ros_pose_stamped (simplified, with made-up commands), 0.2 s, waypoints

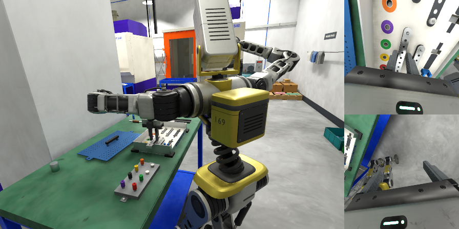R 293 -362 321, 0 0 -100, 0 -100 0, 110. L 391 133 38, 0 0 -100, -76 -65 0, 24. Base. Camera -458 479 478, 83 -46 -32, -50 -86 -5
right_pose: {position: {x: 0.2931, y: -0.3625, z: 0.3214}, orientation: {x: 1.000, y: 0.001, z: 0.000, w: 0.000}}
right_gripper: {position: 0.1100}
left_pose: {position: {x: 0.3906, y: 0.1329, z: 0.0380}, orientation: {x: -0.909, y: 0.418, z: 0.001, w: 0.001}}
left_gripper: {position: 0.0242}
base: {forward: 0.0000, left: 0.0000, turn_left: 0.000}

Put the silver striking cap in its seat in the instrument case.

left_pose: {position: {x: 0.3906, y: 0.1343, z: 0.0446}, orientation: {x: -0.910, y: 0.414, z: 0.001, w: 0.001}}
left_gripper: {position: 0.0312}
